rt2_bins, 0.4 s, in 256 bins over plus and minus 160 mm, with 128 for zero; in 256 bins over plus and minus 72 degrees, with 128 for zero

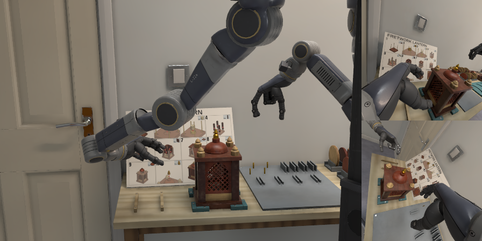R 377 -122 287, 1 0 -100, 94 34 1, 74, tips 15 2 125, 24 91 126, 6 91 125, -10 40 66, -21 39 59. L 523 213 174, -35 -80 -49, -84 51 -22, 73, tips 15 -3 125, 24 -91 126, 6 -91 126, -10 -40 66, -21 -39 59. Base. Camera -661 887 581, 82 -53 -21, -54 -84 -3

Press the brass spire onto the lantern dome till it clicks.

0 125 122 128 128 128 128 59 128 128 128 128 128 128 128 128 128 128 128 128 128 128 128 128 128 128 128 128 128 61 128 128 128 128 128 128 128 128 128 128 128 128 128 128 128 128 128 128
